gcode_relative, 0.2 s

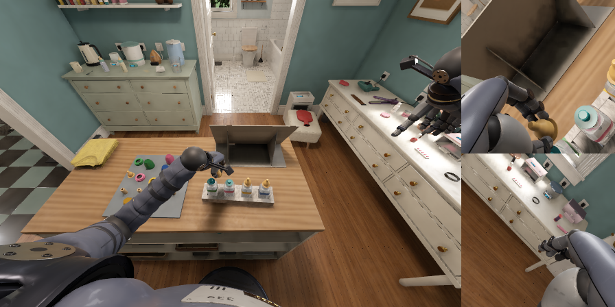R 604 -453 405, 0 -1 -100, 43 -90 0, 96, tips 15 -12 123, 21 106 124, 4 106 125, -13 107 122, -28 104 102. L 487 146 172, 0 1 -100, -98 18 0, 18, tips 15 -29 124, 24 -62 125, 6 -62 125, -10 -43 56, -22 -41 51. Base. Camera 128 16 706, 66 14 -74, 20 -98 0

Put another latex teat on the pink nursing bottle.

T2 G91 G1 X-4.6 Y-33.2 Z-6.3 A-0.2 B-0.1 C-4.8 S3.3
